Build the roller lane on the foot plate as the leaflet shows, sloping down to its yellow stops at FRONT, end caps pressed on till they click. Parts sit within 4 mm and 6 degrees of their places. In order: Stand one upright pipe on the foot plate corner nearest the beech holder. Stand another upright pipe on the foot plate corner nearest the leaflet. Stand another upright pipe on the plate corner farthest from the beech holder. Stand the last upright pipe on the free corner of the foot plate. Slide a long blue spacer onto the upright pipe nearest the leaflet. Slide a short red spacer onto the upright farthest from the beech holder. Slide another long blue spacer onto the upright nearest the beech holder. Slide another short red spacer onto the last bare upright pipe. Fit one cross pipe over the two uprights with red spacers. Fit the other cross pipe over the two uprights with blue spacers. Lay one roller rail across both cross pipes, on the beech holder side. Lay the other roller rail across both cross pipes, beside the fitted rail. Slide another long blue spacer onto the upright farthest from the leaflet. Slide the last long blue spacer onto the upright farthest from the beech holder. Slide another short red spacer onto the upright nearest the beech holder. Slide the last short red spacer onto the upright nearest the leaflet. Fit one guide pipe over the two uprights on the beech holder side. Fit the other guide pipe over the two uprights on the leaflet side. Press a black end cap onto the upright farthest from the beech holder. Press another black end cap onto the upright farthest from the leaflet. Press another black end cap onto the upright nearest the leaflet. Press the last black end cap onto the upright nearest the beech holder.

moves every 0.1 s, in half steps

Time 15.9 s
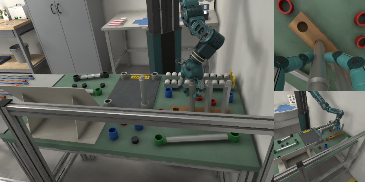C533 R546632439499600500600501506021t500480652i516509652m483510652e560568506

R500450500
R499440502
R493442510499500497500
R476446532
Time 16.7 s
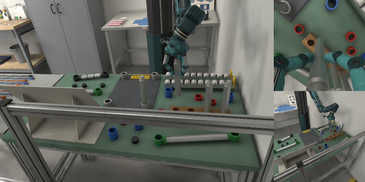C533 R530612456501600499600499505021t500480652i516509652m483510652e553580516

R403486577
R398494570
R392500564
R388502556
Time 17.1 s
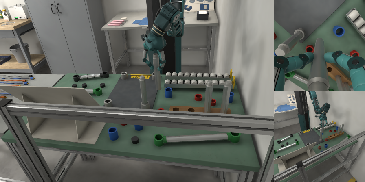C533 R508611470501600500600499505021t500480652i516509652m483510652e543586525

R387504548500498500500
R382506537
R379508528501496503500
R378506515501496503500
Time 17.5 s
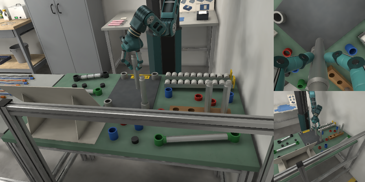C533 R486612477501600500600499507021t500480652i516509652m483510652e531586529

R378506503499494502500
R378508491499494502500
R378510483499492502500
R388516476499492502500
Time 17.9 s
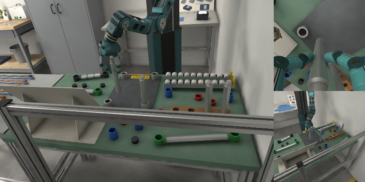C533 R460614476501600501599499512021t500480652i516509652m483510652e517577526

R405522473499492502500
R434530479
R464532485498498503500
R487522491498498503500
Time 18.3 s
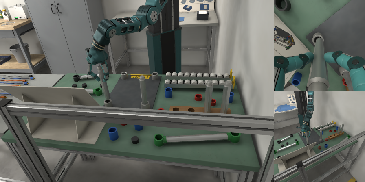C533 R444621472501600501599499516021t500480652i516509652m483510652e507565523

hold
hold
hold
hold
hold
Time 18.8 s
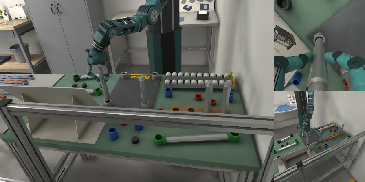C533 R444622471500600500599500516021t500480652i516509652m483510652e507565522

R500508500499500502500
R501516503496500502500i481489488
R501520503
R500518500
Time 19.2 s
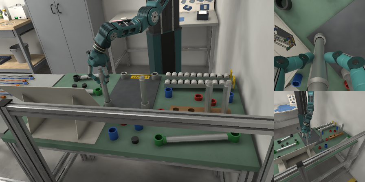C533 R444624472499600499599501516021t500480652i516509652m483510652e508566523

R500522500
R500528500
R500534500
R500532500
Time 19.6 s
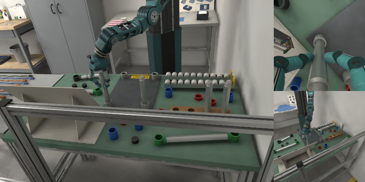C533 R444630472500600499599501516021t500480652i516509652m483510652e507566523

R502520501
hold
hold
R500502500t500508496i490494495m510494495
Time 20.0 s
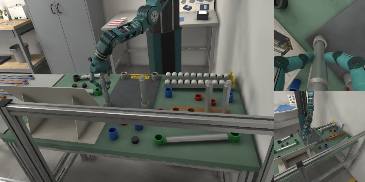C533 R444633472499600498599501516021t500480652i516509651m483510652e507565523

R500500500t500499500i499500500m501500500
Ri501500500m499500500
R500496500t500499500i501501500m499501500
R500472500t500498500i502501500m499501500
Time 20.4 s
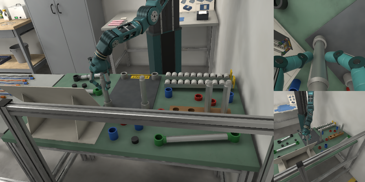C533 R444632472499600498599501516026t500478652i518510652m482511652e507566523

R500444500t500498500m498501500
R500418500t500494500i506503500m494503500
R503408499t500495500m495503500
R509418497500498500500
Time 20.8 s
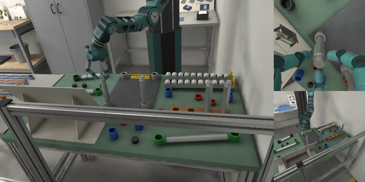C533 R445615472499600498599501516037t500473652i523513652m477513652e508566523

R520438492501494498500t500498500i503502500m498501500
R551458482503486499500m498501500
R584472470503476499500
R611486463501470498500
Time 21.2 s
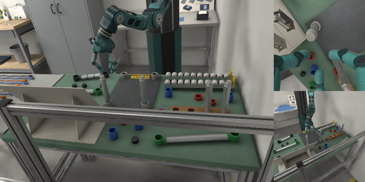C533 R458607467499600499596501529041t500471652i525514652m475515652e513569522

R621492459501466498500
R622498461500464500500
R619500461500464500500
R619502461501464498500
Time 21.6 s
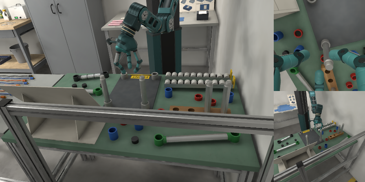C533 R483606459499600498585502552041t500471652i525514652m475515652e526577521

R621500459501464498500
R621500459501466498500
R622500461501464498500
R621502462501464498500
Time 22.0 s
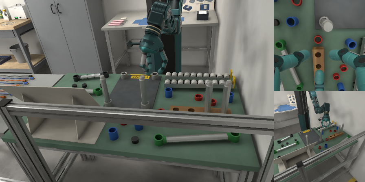C533 R509606451499600499568501573041t500471652i525514652m475515652e537580519

R621502462501464498500
R621502462501464498500
R621504462500464500500
R621506462498464499500
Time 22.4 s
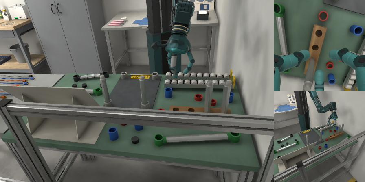C533 R535607443499600500547500588041t500471652i525514652m475515652e548580517

R620506464498464499500
R615508468500466500500
R603512471500470500500
R578516479499478497500
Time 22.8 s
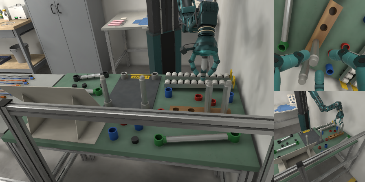C533 R556609437499600500527500596041t500471652i525514652m475515652e559578514

R552516485499484497500
R526510494
hold
hold
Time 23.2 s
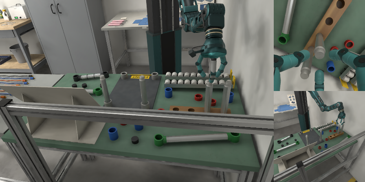C533 R563611435500600500520500598041t500471652i525514652m475515652e561577513

hold
R497524501
R496550499
R496572499
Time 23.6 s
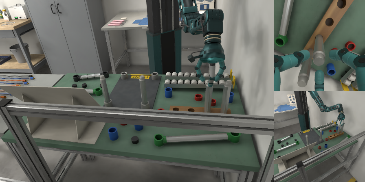C533 R563616435500600500520500598041t500471652i525514652m475515652e561579515

R498576499
R500572500
R500558500t500502500i498499500m502499500
R500536500t500504500i497498500m504498500
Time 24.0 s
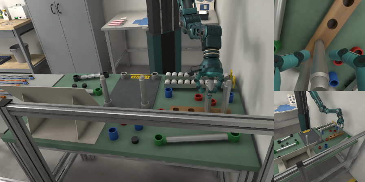C533 R563631435500600500520500598041t500472652i525514652m475515652e561581517

R502518501
Rt500504500i496498500m504498500
R500502500t500504500i497498500m504498500
Ri497498500m504498500
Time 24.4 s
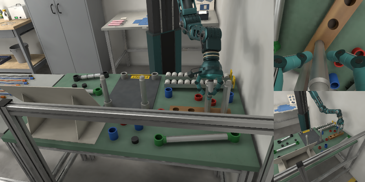C533 R563633435500600500520500598030t500477652i520512652m480512652e561581518

Rt500504500i496498500m504498500
R500498500t500504500m504498500
Ri496498500m504497500
Rt500502499i497498498m504498498
Rt500508496i488493494m512493493
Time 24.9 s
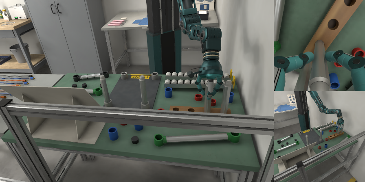C533 R563633435500600500520500598025t500480653i518511653m482510653e561581518

Rt500515493i481489489m520489488
Rt500517492i480488488m521488487
Rt500516492
hold
R500494500
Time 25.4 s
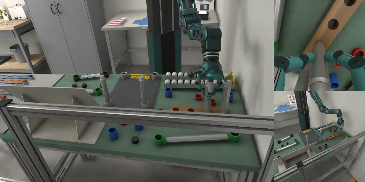C533 R563633435500600500520500598022t500481652i517510652m484510652e561581518

R500472500
R500448500
R497438505
R489442512502502501500
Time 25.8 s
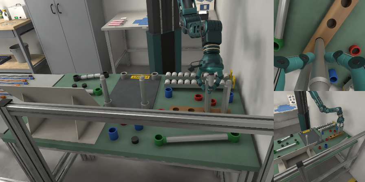C533 R563626435500600500520500598022t500481652i517510652m484510652e561581517

R464454534502510501500
R441466557500518500500
R422480577501524498500
R414488586501528498500
